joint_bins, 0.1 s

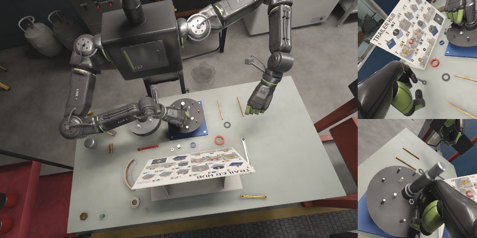R joints 71 22 -94 123 55 -54 25, 282 84 932, -2 2 -100, 15 99 2, 9, tips 17 30 106, 18 64 108, 7 43 74, -10 41 66, -21 40 59. L joints 54 111 -68 122 118 -42 -41, 318 403 1015, 1 1 -100, -76 65 0, 8, tips 18 -30 106, 18 -63 108, 7 -43 74, -10 -40 66, -22 -39 60. Torso joints 474. Base. Camera 646 126 1761, -41 -5 -91, 13 98 -11

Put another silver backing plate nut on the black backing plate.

124 126 129 134 111 117 155 31 128 128 128 128 128 128 128 128 128 128 128 128 128 128 128 128 128 128 128 128 128 128 20 128 128 128 128 128 128 128 128 128 128 128 128 128 128 128 128 128 128 128
